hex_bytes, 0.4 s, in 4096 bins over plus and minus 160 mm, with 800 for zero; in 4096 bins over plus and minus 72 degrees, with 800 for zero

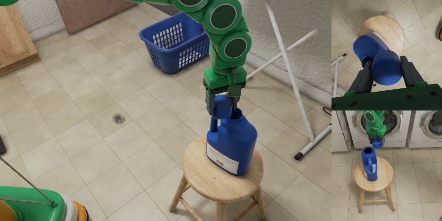R 110 540 532, -1 100 0, -97 -1 -25, 57. Camera 1309, -6 71 70, 100 8 0

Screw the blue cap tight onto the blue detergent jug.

6F05BE85F7FF8046457F9
